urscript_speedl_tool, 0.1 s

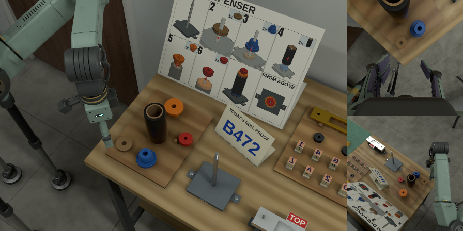R -205 868 542, 0 100 0, 25 0 -97, 76. Camera 1005, -3 83 55, 100 4 0

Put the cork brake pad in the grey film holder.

speedl(in_tool([0.063, -0.039, 0.087, 0.01, 0.01, -0.13]), a=5)
rq_move(118)
